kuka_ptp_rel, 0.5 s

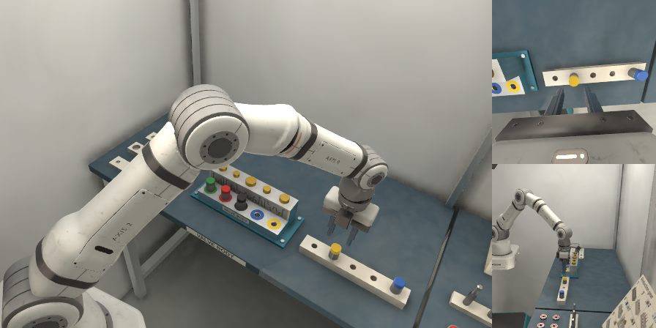R joints 42 41 83 0 55 -33, 520 -413 117, 1 0 -100, -15 -99 0, 38. Torso joints 523. Base. Camera -104 -415 850, 68 28 -67, 42 -90 5

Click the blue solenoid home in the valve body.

PTP_REL {A1 7.62, A2 11.13, A3 -19.58, A4 0.01, A5 8.48, A6 -7.59}
